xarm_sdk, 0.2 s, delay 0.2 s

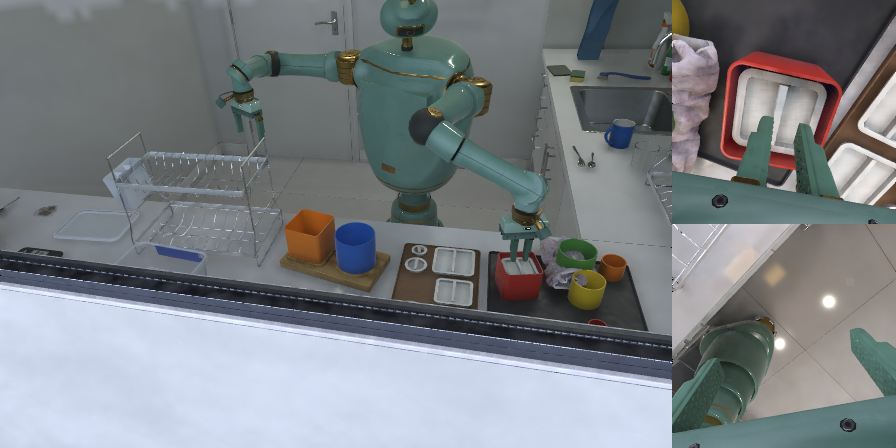R 419 -385 261, 0 0 -100, 0 -100 0, 110. L 286 559 119, -1 1 -100, 69 -73 -1, 20. Base. Camera 1330 998 994, -55 -60 -57, -70 71 -7
right.set_servo_cartesian([418.8, -385.2, 261.2, 179.9, 0.0, 0.0])
right.set_gripper_position(850)
left.set_servo_cartesian([285.7, 559.4, 119.0, -179.5, -0.1, 43.5])
left.set_gripper_position(153)
base.move(0.0, 0.0, 0.0)

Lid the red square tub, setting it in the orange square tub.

right.set_servo_cartesian([419.1, -385.9, 260.9, 180.0, 0.0, 0.0])
left.set_servo_cartesian([340.5, 512.1, 126.2, -179.9, -0.2, 36.4])
left.set_gripper_position(130)
